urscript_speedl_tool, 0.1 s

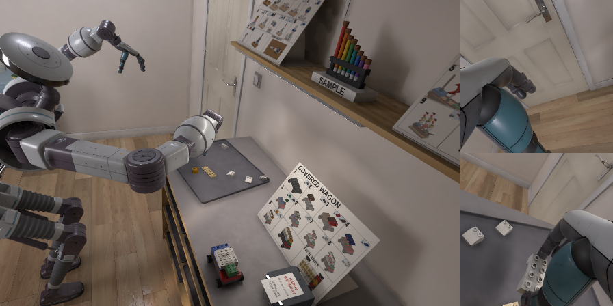R -47 756 1224, 0 100 1, -5 -1 100, 36, tips 21 19 153, 21 97 155, 8 55 79. L -548 535 1705, 0 100 0, -78 0 -62, 119, tips 21 14 152, 30 -130 154, 6 -130 154. Camera 866, 6 53 84, 99 -11 0

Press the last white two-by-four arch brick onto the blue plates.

speedl(in_tool([-0.067, -0.204, -0.008, 0.01, 0.02, 0.47]), a=5) # right
rq_move(209) # right
set_thumb([0.000, 0.000, 0.000]) # right
set_index([0.000, 0.000, 0.000]) # right
set_middle([0.000, 0.000, 0.000]) # right
speedl(in_tool([0.001, 0.001, 0.000, 0.00, 0.00, 0.00]), a=5) # left
rq_move(0) # left
set_thumb([0.000, 0.000, 0.000]) # left
set_index([0.000, 0.000, 0.000]) # left
set_middle([0.000, 0.000, 0.000]) # left
